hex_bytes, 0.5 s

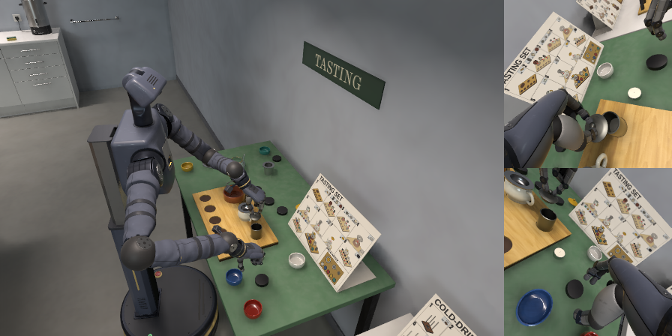R -8 1062 902, 0 100 0, 80 0 60, 54, tips 15 12 124, 24 81 125, 6 81 126, -10 40 66, -22 39 59. L 16 1044 1180, 0 100 0, -93 0 37, 1, tips 15 -35 124, 16 -57 125, 6 -45 63, -10 -43 56, -22 -42 51. Base. Camera 1186, 0 56 83, 100 0 0

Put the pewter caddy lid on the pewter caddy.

8008008008008008006F58008008008008008008008008008008008008008008008CE78593B802807841FF7800800800800800800800800800800800800800800800800800800
